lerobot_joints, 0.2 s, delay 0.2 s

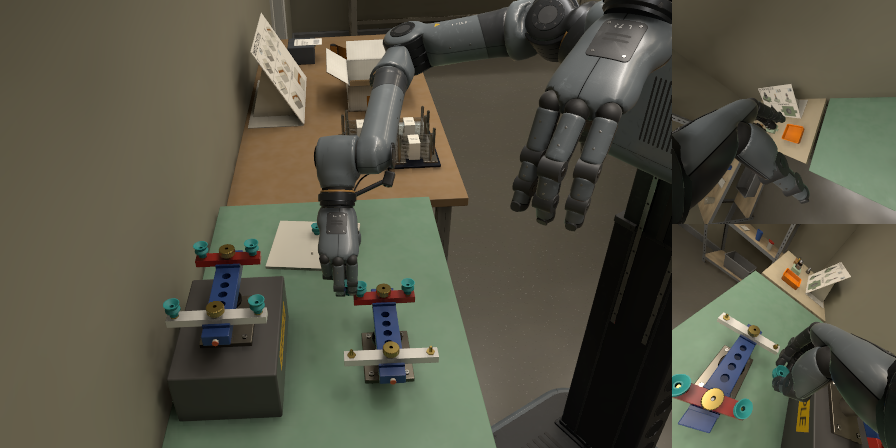R joints 41 68 -55 109 78 -44 -8, 565 -180 171, -1 1 -100, 59 80 0, 12, tips 17 31 123, 25 60 124, 6 59 124, -14 43 56. L joints 112 79 -77 90 -93 90 -129, 573 217 589, 0 1 -100, -95 -31 0, 96, tips 17 13 122, 29 -106 123, 6 -107 125, -18 -107 121. Torso joints 814. Base. Camera 982 519 875, -40 -71 -58, -85 52 -4
{"right_j1.pos": 40.8, "right_j2.pos": 67.7, "right_j3.pos": -55.3, "right_j4.pos": 109.1, "right_j5.pos": 78.2, "right_j6.pos": -43.7, "right_j7.pos": -8.5, "right_grip.pos": 13, "right_thumb_x.pos": 16.7, "right_thumb_y.pos": 30.8, "right_thumb_z.pos": 122.9, "right_index_x.pos": 24.7, "right_index_y.pos": 60.4, "right_index_z.pos": 123.7, "right_middle_x.pos": 5.6, "right_middle_y.pos": 58.6, "right_middle_z.pos": 123.9, "right_ring_x.pos": -13.5, "right_ring_y.pos": 42.5, "right_ring_z.pos": 56.2, "left_j1.pos": 112.0, "left_j2.pos": 79.1, "left_j3.pos": -76.5, "left_j4.pos": 89.5, "left_j5.pos": -93.5, "left_j6.pos": 90.4, "left_j7.pos": -128.7, "left_grip.pos": 100, "left_thumb_x.pos": 16.9, "left_thumb_y.pos": 12.6, "left_thumb_z.pos": 122.0, "left_index_x.pos": 29.1, "left_index_y.pos": -106.0, "left_index_z.pos": 123.5, "left_middle_x.pos": 5.6, "left_middle_y.pos": -106.9, "left_middle_z.pos": 124.6, "left_ring_x.pos": -18.0, "left_ring_y.pos": -107.0, "left_ring_z.pos": 121.0, "t1.pos": 814.2, "forward.pos": 0.0, "left.pos": 0.0, "turn_left.pos": 0.0}

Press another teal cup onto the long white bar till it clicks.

{"right_j1.pos": 47.2, "right_j2.pos": 52.9, "right_j3.pos": -59.1, "right_j4.pos": 98.3, "right_j5.pos": 70.5, "right_j6.pos": -46.0, "right_j7.pos": -3.4, "right_grip.pos": 0, "right_thumb_x.pos": 17.7, "right_thumb_y.pos": 47.6, "right_thumb_z.pos": 117.9, "right_index_x.pos": 23.7, "right_index_y.pos": 52.4, "right_index_z.pos": 121.7, "right_middle_x.pos": 5.6, "right_middle_y.pos": 48.6, "right_middle_z.pos": 119.9, "right_ring_x.pos": -13.4, "right_ring_y.pos": 42.5, "right_ring_z.pos": 56.1, "left_j1.pos": 112.0, "left_j2.pos": 79.1, "left_j3.pos": -76.5, "left_j4.pos": 89.6, "left_j5.pos": -93.4, "left_j6.pos": 90.5, "left_j7.pos": -128.7, "left_grip.pos": 100, "left_thumb_x.pos": 16.9, "left_thumb_y.pos": 12.6, "left_thumb_z.pos": 122.0, "left_index_x.pos": 29.1, "left_index_y.pos": -106.0, "left_index_z.pos": 123.5, "left_middle_x.pos": 5.6, "left_middle_y.pos": -106.9, "left_middle_z.pos": 124.6, "left_ring_x.pos": -18.0, "left_ring_y.pos": -107.0, "left_ring_z.pos": 121.0, "t1.pos": 814.2, "forward.pos": 0.0, "left.pos": 0.0, "turn_left.pos": 0.0}
